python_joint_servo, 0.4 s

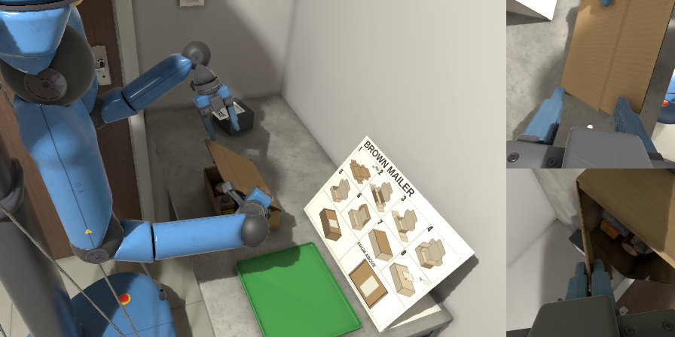R joints 4 -5 92 64 -71 37, 478 -56 937, 36 83 -43, -62 -13 -77, 9. L joints -4 -2 126 19 -105 -75, 445 119 1033, 27 -33 -90, -96 -10 -25, 63. Torso joints 788. Base. Camera 135 -760 1726, 32 68 -66, 93 -35 9
right.servo_j([0.077, -0.094, 1.611, 1.118, -1.242, 0.639])
right.gripper.move(0.009)
left.servo_j([-0.076, -0.041, 2.204, 0.323, -1.836, -1.306])
left.gripper.move(0.063)
torso.move(0.788)
base.move(0.000, 0.000, 0.000)

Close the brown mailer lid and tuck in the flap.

right.servo_j([0.068, -0.093, 1.623, 1.083, -1.248, 0.655])
right.gripper.move(0.000)
left.servo_j([-0.428, 0.082, 2.108, 0.075, -1.891, -1.082])
left.gripper.move(0.062)
